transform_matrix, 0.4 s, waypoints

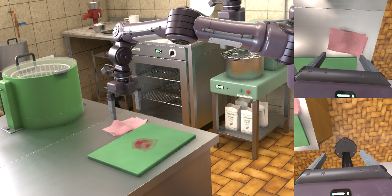R 374 31 1152, 0 0 -100, 0 -100 0, 110. L 601 391 955, 0 1 -100, -5 -100 -1, 110. Camera -353 1247 1443, 66 -67 -33, -73 -68 -9
right matrix: 1.000 0.000 -0.002 0.374 0.000 -1.000 -0.002 0.031 -0.002 0.002 -1.000 1.152; gripper: 0.110
left matrix: 0.999 -0.052 0.002 0.601 -0.052 -0.999 0.005 0.391 0.002 -0.006 -1.000 0.955; gripper: 0.110

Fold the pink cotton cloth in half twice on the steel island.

left matrix: 0.984 -0.180 -0.002 0.612 -0.180 -0.984 0.001 0.389 -0.003 -0.001 -1.000 0.942; gripper: 0.073
